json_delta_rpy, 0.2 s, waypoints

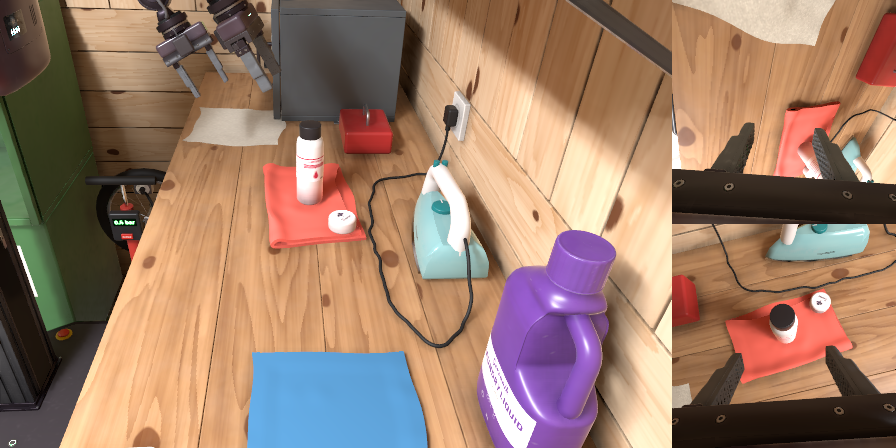R 584 -78 269, 49 -7 -87, -15 -99 0, 85. L 445 120 182, 48 -14 -87, 88 14 46, 60. Camera 614 -1043 584, 9 83 -55, 100 -8 4

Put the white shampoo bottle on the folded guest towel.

{"done": true}
